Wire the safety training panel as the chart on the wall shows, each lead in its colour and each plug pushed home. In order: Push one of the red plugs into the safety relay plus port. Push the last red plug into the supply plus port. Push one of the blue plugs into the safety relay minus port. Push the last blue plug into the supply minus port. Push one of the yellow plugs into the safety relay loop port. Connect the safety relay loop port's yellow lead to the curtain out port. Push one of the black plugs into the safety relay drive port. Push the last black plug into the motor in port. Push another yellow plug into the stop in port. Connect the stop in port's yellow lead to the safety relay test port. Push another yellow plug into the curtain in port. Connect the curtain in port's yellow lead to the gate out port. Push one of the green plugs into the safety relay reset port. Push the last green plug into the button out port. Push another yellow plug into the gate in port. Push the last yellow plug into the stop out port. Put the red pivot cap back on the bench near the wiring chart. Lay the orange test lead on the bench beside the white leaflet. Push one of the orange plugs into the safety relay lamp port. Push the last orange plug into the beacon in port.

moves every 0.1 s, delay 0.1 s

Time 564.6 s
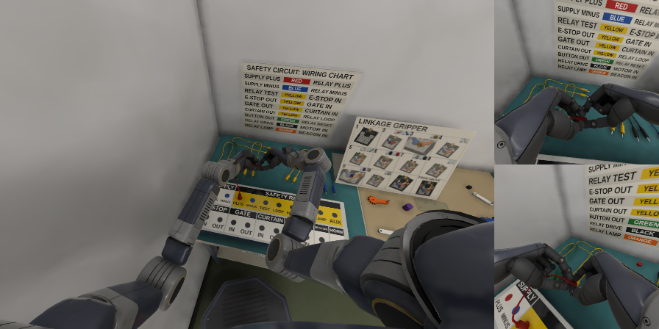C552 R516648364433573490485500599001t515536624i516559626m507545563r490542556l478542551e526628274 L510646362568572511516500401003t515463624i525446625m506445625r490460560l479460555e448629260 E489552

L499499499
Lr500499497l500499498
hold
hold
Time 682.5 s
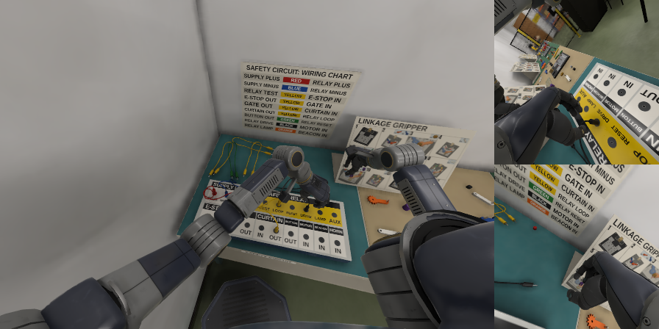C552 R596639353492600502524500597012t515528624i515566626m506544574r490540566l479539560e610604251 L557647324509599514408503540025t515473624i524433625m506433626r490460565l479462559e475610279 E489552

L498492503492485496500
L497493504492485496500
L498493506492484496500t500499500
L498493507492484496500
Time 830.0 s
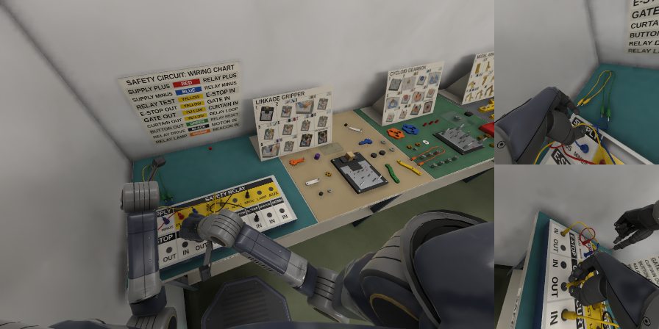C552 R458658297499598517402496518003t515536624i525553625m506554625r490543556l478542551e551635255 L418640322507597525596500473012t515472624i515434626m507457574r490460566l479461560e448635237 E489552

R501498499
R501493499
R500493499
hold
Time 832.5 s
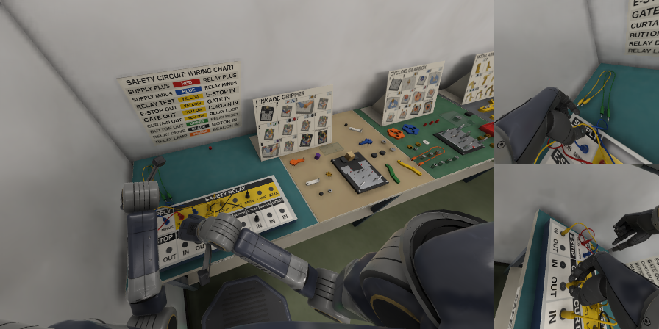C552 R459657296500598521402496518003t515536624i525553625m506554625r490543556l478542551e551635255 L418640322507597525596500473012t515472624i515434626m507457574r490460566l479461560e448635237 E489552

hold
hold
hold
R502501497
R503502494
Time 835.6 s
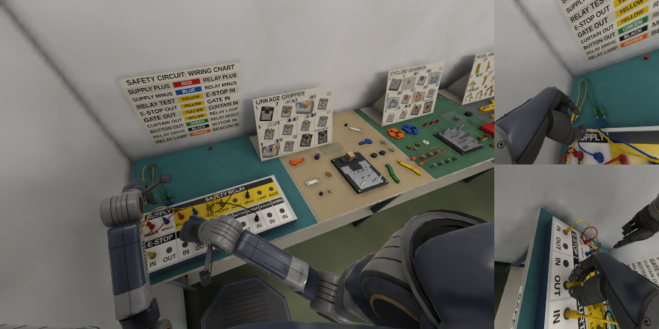C552 R459659296500598521402496518007t515534624i525556626m505556625r490543556l478542551e552635254 L418641324503598517564511424012t515472624i515434626m507457574r490460566l479461560e448635230 E489552

R501496499t501513497i498492498m500494498r500499504l501499504 L501501505499518505500
R501500498r500500497l501501498 L501501506499517505500
R501503499t501510497m499495498r500500497 L501501507499517505500
R502506498t501511496i498494498m500494497r500500497l500500498 L501501507499517505500
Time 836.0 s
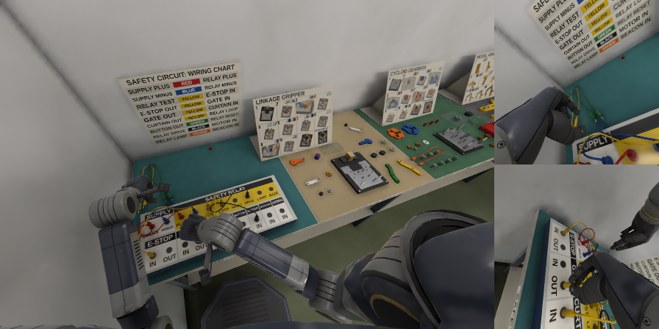C552 R459657296500598521402496518000t515539624i524553625m506554625r490541562l479540557e551635254 L418641327500599516540514410012t515472624i515434626m507457574r490460566l479461560e448635232 E489552

R502510498r500500497l500500498 L500501506499517505500
R502513498l500500498 L501501507499518505500
R503515498r500501497l500501498 L501503508499518505500
R504516498 L500503508499517505500
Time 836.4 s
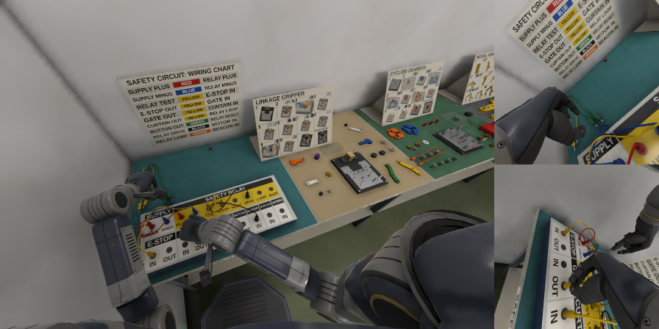C552 R459659296499597522402495518000t514539623i523553625m506555625r490540558l479540553e552635253 L418642331496599514510515402012t515472624i515434626m507457574r490460566l479461560e448635239 E489552

R504516497 L500503508499517505500
R504515497499500498500r499501499l500501498 L501503508499517505500
R504514498 L501504508499517505500
L500504508499518505500e499497517
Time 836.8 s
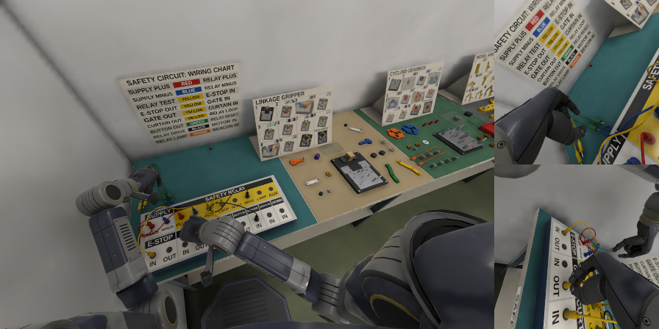C552 R459659296498597523402493518000t514540623i523553625m506555625r490542557l478541552e553635253 L418644334492599514486513402012t515472624i515434626m507457574r490460566l479461560e446634244 E489552

L500505508499518505500e499497518
L501505508499517505500
L500506507499517505500
L500507506499517505500
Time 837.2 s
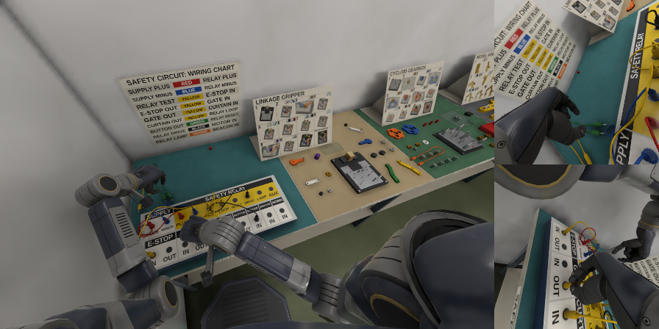C552 R459659296498597523402493518000t514540623i523553625m506555625r490542556l478542551e553635253 L418646338489598515459509409012t515472624i515434626m507457574r490460566l479461560e445633251 E489552

L501508506499517505500
L500509505499517505500
L500512505499517504500
L501521506499513503500
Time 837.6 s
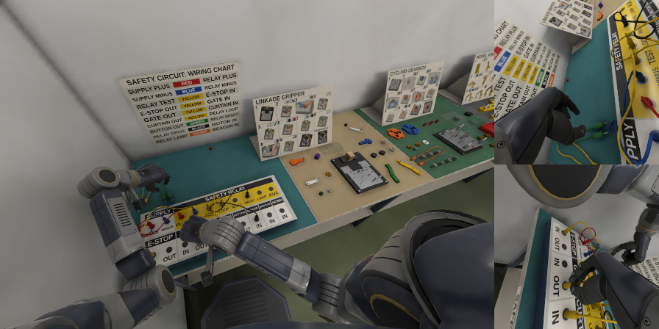C552 R459659296498597523402493518000t514540623i523553625m506555625r490542556l478542551e553635253 L417650341485597517433503426012t515472624i515434626m507457574r490460566l479461560e442631258 E489552

L501529507499507503500
L500533504500503501500
L500532501500501500500
L500525500
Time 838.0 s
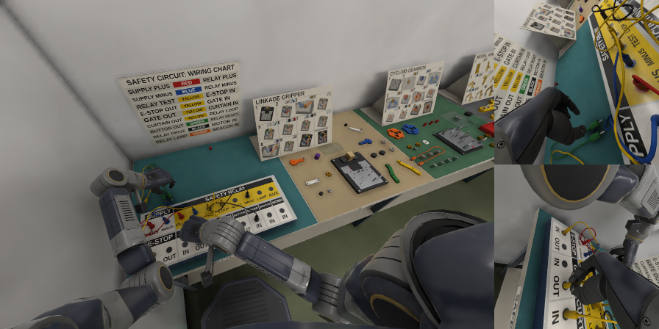C552 R459659296498597523402494518000t514540623i523553625m506555625r490542556l478542551e553635253 L418662344484597518426500433012t515472624i515434626m507457574r490460566l479461560e442631257 E489552

L500517500
L500509500
hold
hold
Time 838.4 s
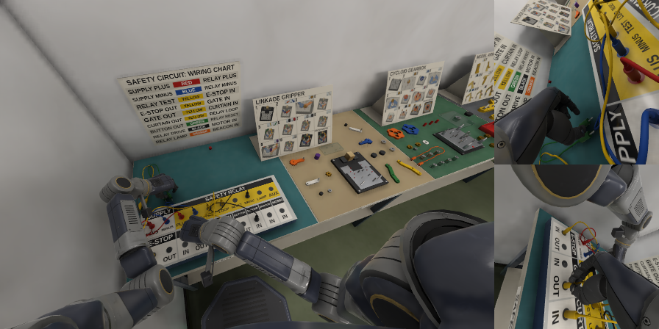C552 R459659296498597523402494518000t514540623i523553625m506555625r490542556l478542551e553635253 L417670344484597518426500433012t515472624i515434626m507457574r490460566l479461560e442631256 E489552

hold
R503507498t502508498i499496498m500494498r500501500l500500501 L501502499
R502500499t502500499i500503499m500501499r500499502l501499503 L501505499
R501499499t501491501i501510500m500508500r500498507l501498507 L500507499
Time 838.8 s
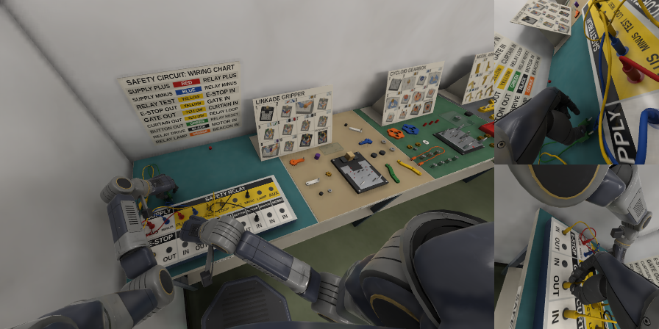C552 R459659296499597523402495518000t514540623i523554625m506556626r490542556l478542551e552635253 L418671344484597518426500433012t515472624i515434626m507457574r490460566l479461560e442631255 E489552

R501498499t501494501i500506500m500504499r500499505l500498504 L501508499
R501495499t500486502i501514501m500512501r500499503 L501508499
R501492499t500494501i500505500m500504500r500500502l500500502 L501508499t500496500i500505500
R500489499t500488500i500511500m500511500 L500505499t500495500i500506500
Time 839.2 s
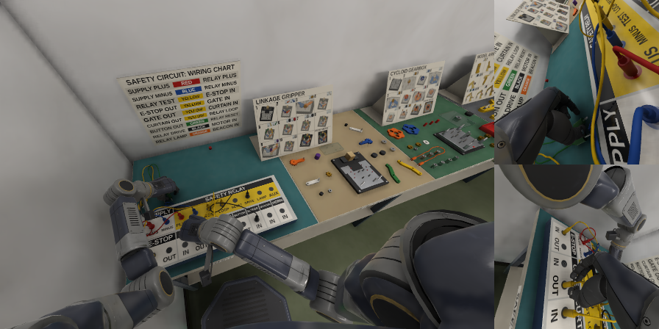C552 R459657296500598522402496518021t515529624i524565625m506565625r490540562l478539556e552635254 L418674344484597518426500433012t515472624i515435626m507457574r490460566l479461560e442632255 E489552

R500485500t500498500i499501500m500502500r500500502 Li501506500
R500480500t500491500i500509500m500509500r500500502l501500502 L499506498t500495500i501508499
R500476500i500506500r500500502 L499506498t500496500i501508499
R500473499r500500502 Lt500496500i501508499
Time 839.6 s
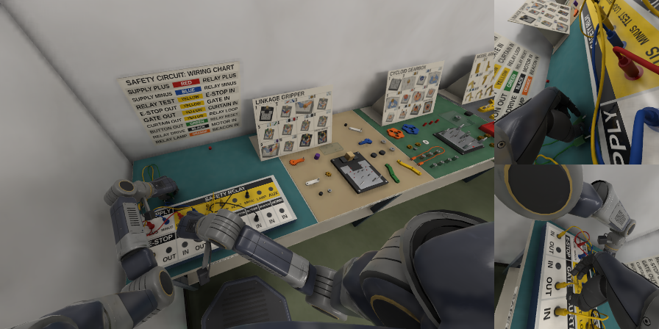C552 R459648296500598522402496518039t515520625i524574625m507574625r490540565l479539559e548635258 L418674344485597519426501433003t515466624i515439626m507457574r490460566l479461560e442632255 E489552

R499471499 Lt500495500i501508499
R499469500 Lt500499500
R501471501 Lt501496498i502509497r500500499l500500499
R509482503 Lt501492497i502513496m500500497r500500497l501500497
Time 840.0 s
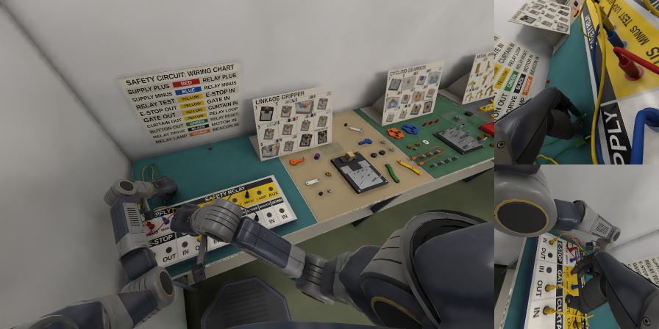C552 R459636296500598522402495518043t515518625i524576625m507576625r490540566l479539560e544634264 L418674344485597519426501433001t515465625i515440627m507457574r490460566l479461560e442632255 E489552

R519494506
R528499509 Lt501491497i502512496m500500497r500500497l501499497
R532499511 L499505497m500500497r500500497l501499497
R532499511 L502501499499501501500t501492498m500500497
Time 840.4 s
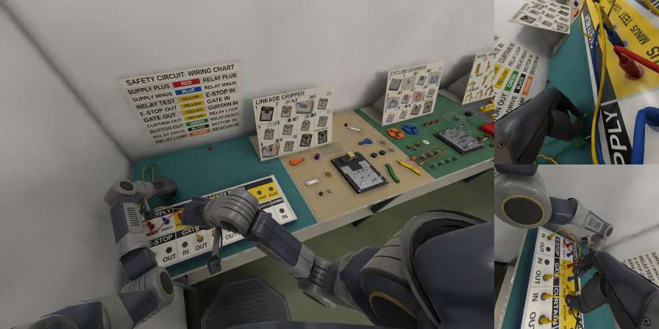C552 R471633300500598522402496518043t515518625i524576625m507576625r490540566l479539560e547635260 L418674344485597519426501433000t515464624i516441626m507457570r490460562l479460556e442632255 E489552

R529499510 L506497503499502501500m500500497r500500497l500500498
R524501508 L513494509499505500500
R520502506 L520492515500508500500t501493498i501507498m500500497r500499497l500500498
R512501503 L524495519500510500500t501495499i501505499r500499499l500499499
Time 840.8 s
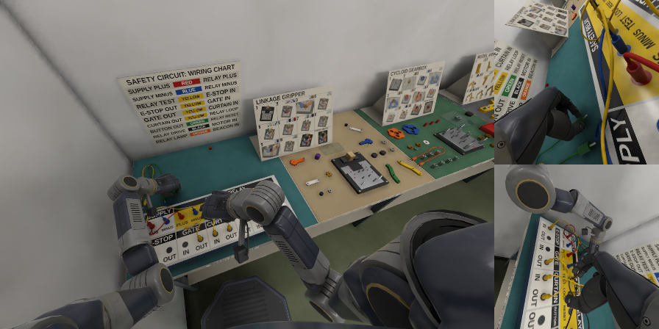C552 R482633304500598522402496518043t515518625i524576625m507576625r490540566l479539560e551635254 L423672348486597519421500439001t515465625i516443626m507456567r490460559l479460553e442630258 E489552

L525499520500510500500t501494498m500499499r500498500l500499500
L522502517500509500500m500500501r500499501
R500500499 L518504513500508500500l500500501
L512506508501506500500
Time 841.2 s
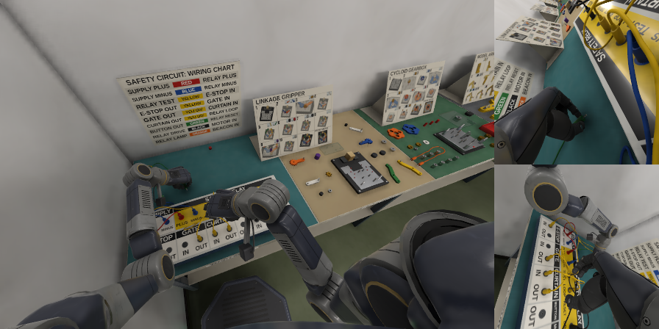C552 R483634304500598522402496518043t515518625i524576625m507576625r490540566l479539560e551635253 L432673355488597520414500450001t515465624i516442626m507456566r490458559l479459553e442628263 E489552

L507507504501504500500t500496499i500505499m500500501
L503505501t500498500i500501500m500499500
Lt500499500i500497501m500500499
Lt500500499i500495500m500500499
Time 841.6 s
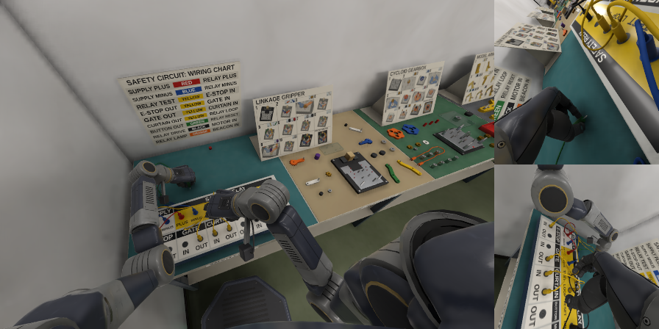C552 R483634304500598522402496518043t515518625i524576625m507576625r490540566l479539560e551635254 L434674358489597522411500454003t515468625i516444626m507456567r490458559l478459554e441627267 E489552

Lt500502499i499494500
Lt500503499i499492500
Lt500507500i498487500m500501503r500500502l500500502
Li499486500m500502504r500501505l501502503
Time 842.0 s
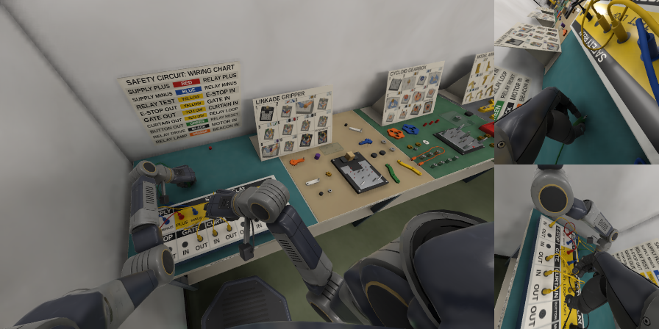C552 R483634304500598522402496518043t515518625i524576625m507576625r490540566l479539560e551635254 L435674358489597522411501454005t515469624i516442625m507456566r490458560l478459554e441626267 E489552

Lt501507501i499487501m500502504
Lt501507501m500501503r500501503l501501503
R500500499 Lt501500500i500498500m499499504r500501502l500500503
Lt501493499i501505499m499498502r499500500l500499501
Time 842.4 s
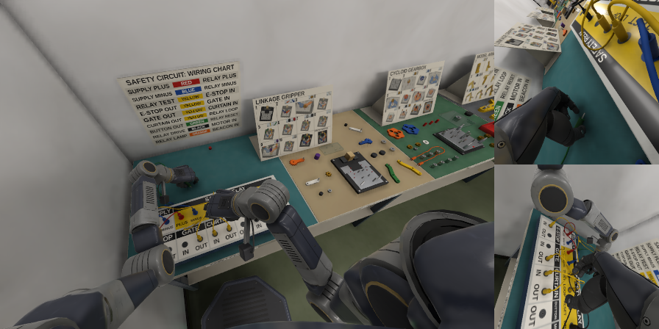C552 R483634304500598522402496518043t515518625i524576625m507576625r490540566l479539560e551635254 L435674358489597522411500454014t514473624i515431625m507458572r490460565l479461558e441626267 E489552

L500503498t501490499i501508499m500499498r500500497l500500498
L500499498m500500497l501500497
L500492498m500500497r500500497l501500497
L500481499i501504499m500500497r500500497l501499498
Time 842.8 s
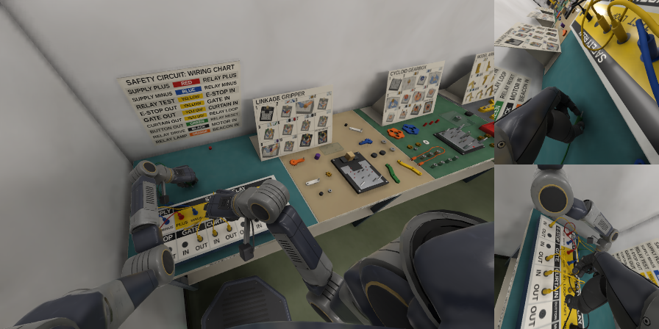C552 R483634304500598522402496518043t515518625i524576625m507576625r490540566l479539560e551635253 L435673358489597522411500454002t515464623i516438624m506457570r490460562l479461556e442627266 E489552

L500475499t500505501i499498501m500500497l500500498
L500483499t500508501i499496501m500499505r500499504l500500503
L500494499l500500504
Ll500500503
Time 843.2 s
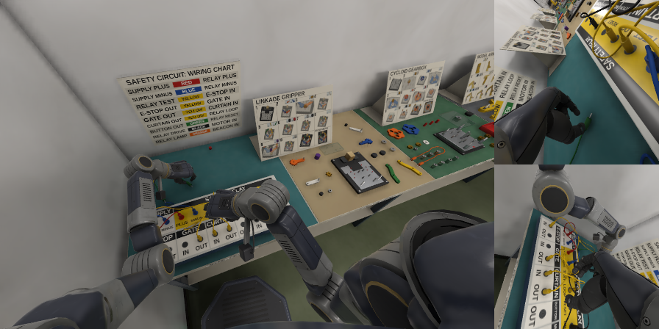C552 R483634304500598522402496518043t515518625i524576625m507576625r490540566l479539560e551635253 L435666358489597522411500454008t515469624i515435625m506457571r490460563l479461556e441626267 E489552

Lm500500502r500500502l500500502
L500498499500499500500t500496500i500502500
L500490499500492499500i500503500
L501483499501485498500
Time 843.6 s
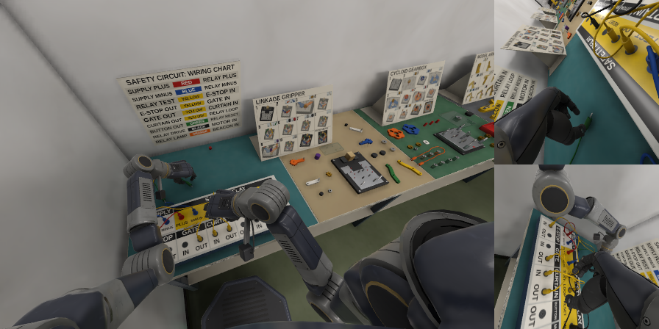C552 R483634304500598522402496518043t515518625i524576625m507576625r490540566l479539560e551635253 L434666358489597521412500452009t515470624i515435625m506457574r490459566l479461559e441626267 E489552

L500481498501483497500t500501500i500499500
L499482498501482497500t500496499i500504499m500500499r500500499l500500499
L498483499501482497500t500500501i500502500m499500500r500501500l500500501
L497485498501482497500t500499500i500501500l500501500
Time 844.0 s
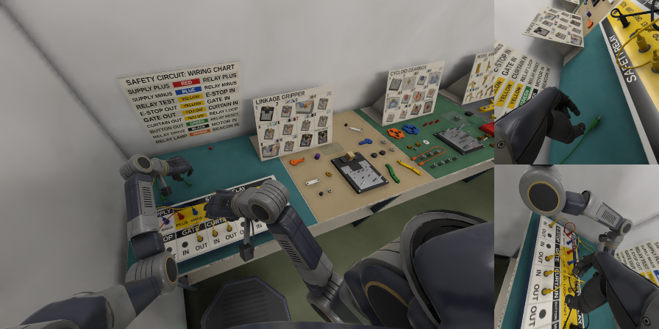C552 R483634304500598522402496518043t515518625i524576625m507576625r490540566l479539560e551635253 L434657357488597519431505428004t515466624i516439625m506457574r490460565l479461559e444629262 E489552

L496486498501482497500t501495499i501505499m500500498r500500498l500500498
L496488498501482497500t500499500i500499500m500500501r499500500l501500500
L495489497501482497500t500496499i500503499m500500499r500500499l500499499e508502495
L495489496500483497500t499504501i499498501m500500501r500500502l500500501
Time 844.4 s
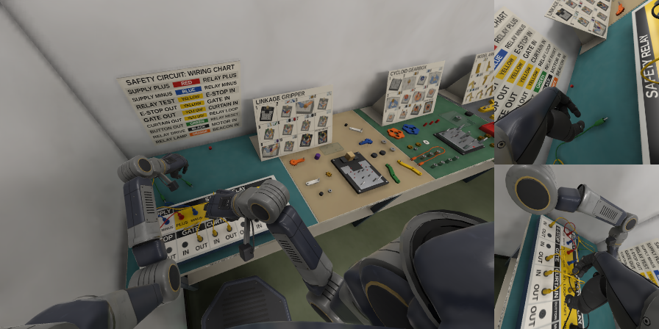C552 R483634304500598522402496518043t515518625i524576625m507576625r490540566l479539560e551635253 L432651357487598517454509412001t515464624i516440624m506457574r490460565l479461559e447630259 E489552

L494490497500483497500t500499500i500501500r500500501
L492491497501482498500t501495499i501505499m500500498r500499498l500500498
L491492496501482498500t500502501i500499501m500500501r500500501l500500501
L491493495501482497500r500500501
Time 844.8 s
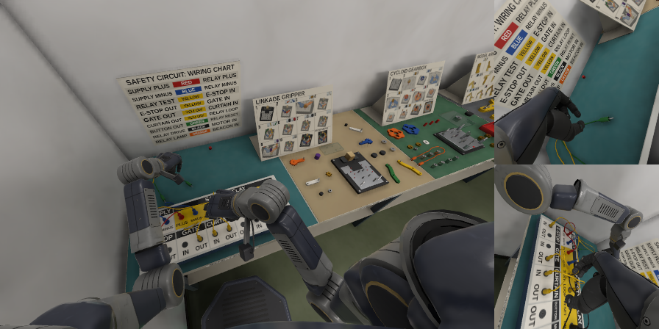C552 R483634304500598522402496518043t515518625i524576625m507576625r490540566l479539560e551635253 L429648355487598515477511403000t516462623i516442624m506457572r490460564l478461558e449631257 E489552

L491493495501482497500t499505501
L490494496501482497500
L489495495501482497500
L488495495500483498500
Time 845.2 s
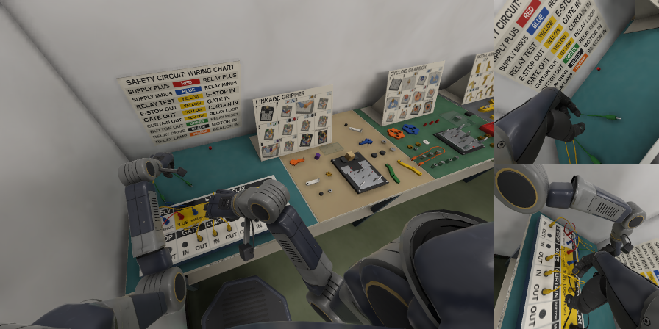C552 R483634304500598522402496518043t515518625i524576625m507576625r490540566l479539560e551635253 L424645354489599513505513401005t515467625i516438626m506457574r490460566l478461560e450631255 E489552

L488495495500483498500
L488496495501482497500
L488497494501482497500
L487497494501482497500
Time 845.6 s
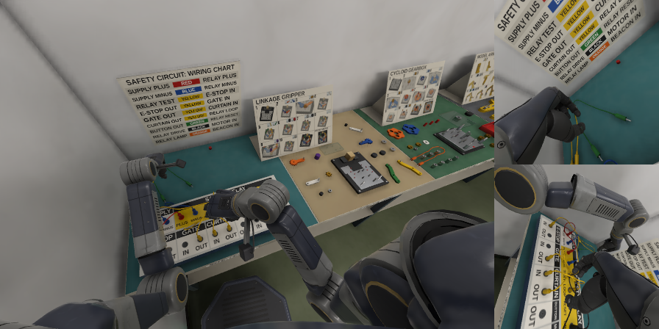C552 R483634304500598522402496518043t515518625i524576625m507576625r490540566l479539560e551635253 L418644352490599511533513406005t515467624i516438626m506457574r490460566l478461560e451631255 E489552

L487498494501482497500
L487499494500483498500
L487499494500483498500
L487499494501482497500
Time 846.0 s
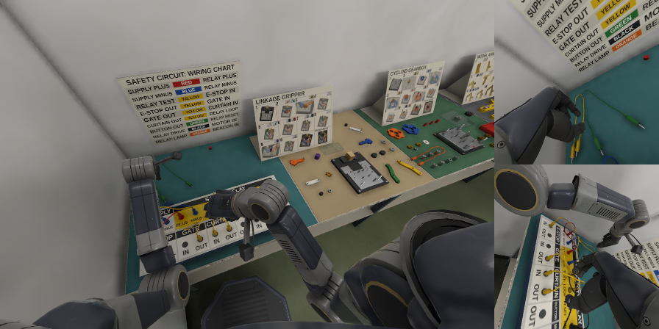C552 R483634304500598522402496518043t515518625i524576625m507576625r490540566l479539560e551635253 L412643349491599509557512419005t515467624i516438626m506457574r490460566l478461560e452631256 E489552

L487499494501482497500
L487500494501482497500
L487501494500482497500
L487502495500482498500
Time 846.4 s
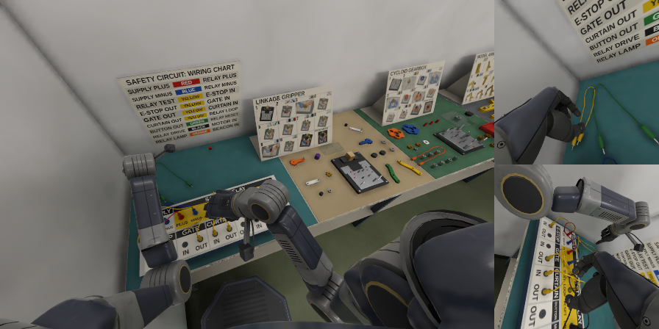C552 R483634304500598522402496518043t515518625i524576625m507576625r490540566l479539560e551635253 L406643347494600508580509441005t515467624i516438626m506457574r490460566l478461560e453629260 E489552

L488503495501482498500
L489503495501483497500
L489504494500483497500
L489504494501482497500
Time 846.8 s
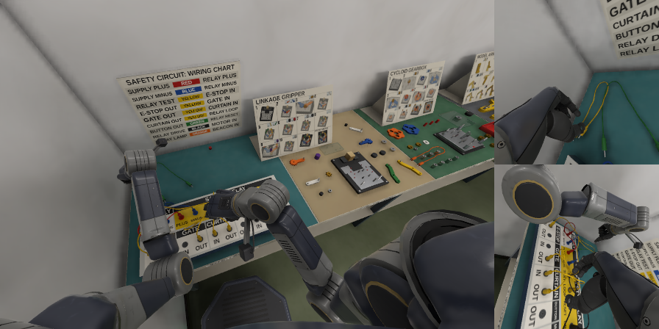C552 R483634304500598522402496518043t515518625i524576625m507576625r490540566l479539560e551635253 L401645345496600508592506462005t515467624i516438626m506457574r490460566l478461560e454628263 E489552

L490505495501482497500
L491506496500482498500
L492508496500482498500
L492511496501484497500
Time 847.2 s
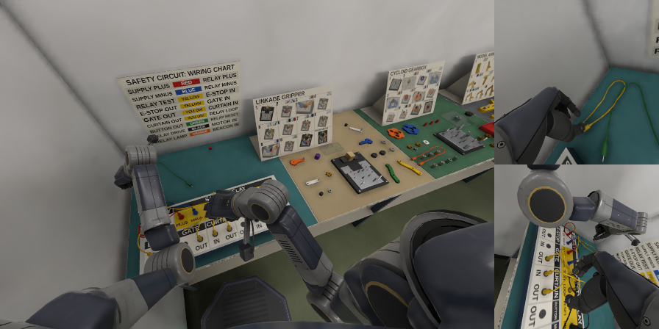C552 R483634304500598522402496518043t515518625i524576625m507576625r490540566l479539560e551635253 L396648343498600508600502493005t515467624i516438626m506457574r490460566l478461560e454625269 E489552

L490523495501490498500
L488535494500495500500
L491537495e499504493
L496532497
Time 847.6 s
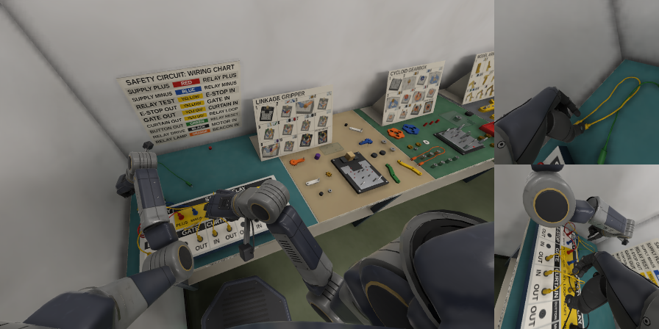C552 R483634304500598522402496518043t515518625i524576625m507576625r490540566l479539560e551635253 L392660341499600508600500504005t515467624i516438626m506457574r490460566l478461560e453625268 E489552

L500524499
L501517499
L501508499
L500502499
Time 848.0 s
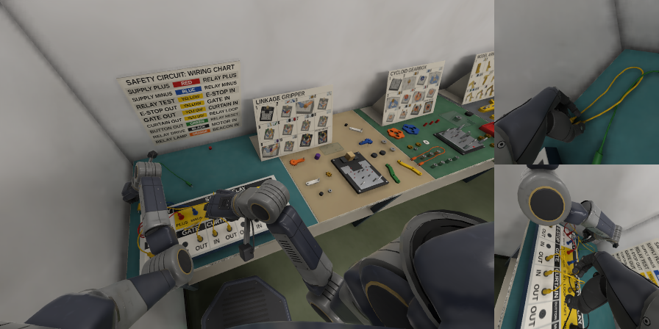C552 R483634304500598522402496518043t515518625i524576625m507576625r490540566l479539560e551635253 L391670341499600508600501503005t515467624i516438626m506457574r490460566l478461560e453626266 E489552

hold
hold
L501501499
L501503499
L501506499
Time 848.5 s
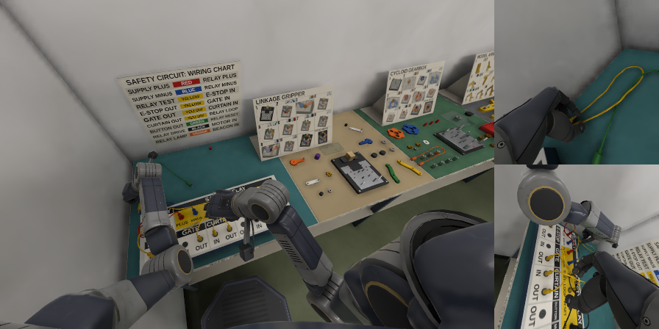C552 R483634304500598522402496518043t515518625i524576625m507576625r490540566l479539560e551635253 L391671341499600508600501503005t515467624i516438626m506457574r490460566l478461560e453627266 E489552

L501508499
L500509499
L500508499t500495500i500506500
L501505499t500494500
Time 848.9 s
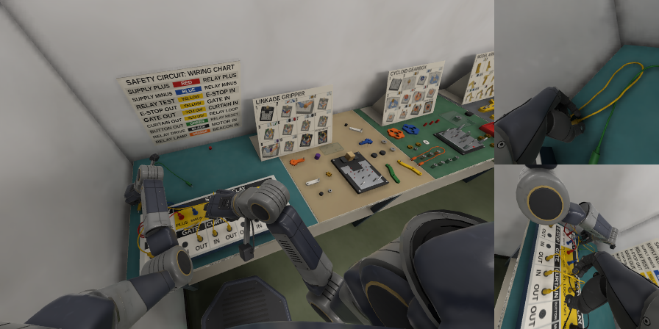C552 R483634304500598522402496518043t515518625i524576625m507576625r490540566l479539560e551635253 L391674341499600508600501503005t515467624i516439626m506457574r490460566l478461560e452627266 E489552

Li501507500
Lt500495500i501509499
Lt500495500
L502505499t500498499i501507498
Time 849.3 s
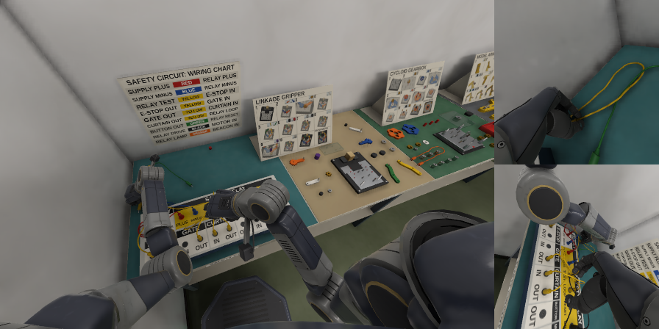C552 R483634304500598522402496518043t515518625i524576625m507576625r490540566l479539560e551635254 L391674342498600509600502503000t515462625i516442627m506457574r490460566l478461560e452627266 E489552

Lt501494498i502512497m500500499r500500499l501500499
Lt501490496i502516495m500500497r500500497l501500497
hold
Lm500500497r500500497l501500497
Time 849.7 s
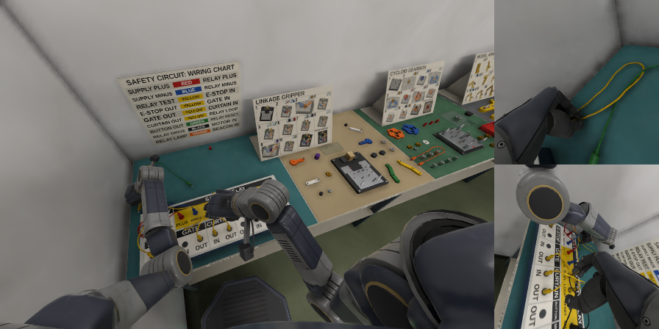C552 R483634304500598522402496518043t515518625i524576625m507576625r490540566l479539560e551635254 L391674342498600509600501503000t515461624i516445626m506457572r490460564l479461558e452627266 E489552

Lt501490497m500500497r500500497l501500497
Lm500500497r500500497
L502503499
L503497499m500500497r500500497l500500498
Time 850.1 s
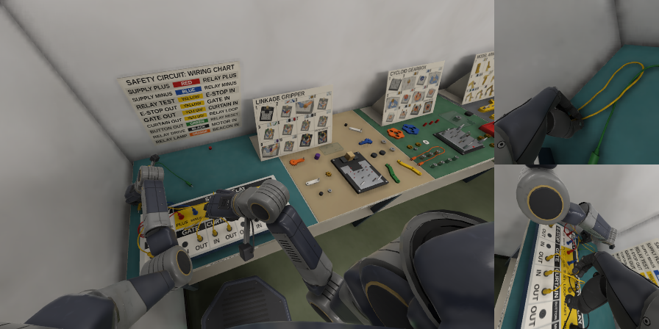C552 R483634304500598522402496518043t515518625i524576625m507576625r490540566l479539560e551635254 L391674342499600509600501503000t515461624i516445626m506457569r490460561l479461555e452627266 E489552

L504488500500500499500
L509479504500496500500m500500497r500499497l500499498
L515476508500492500500t501490497i502510497m500499497
L522479512500488500500
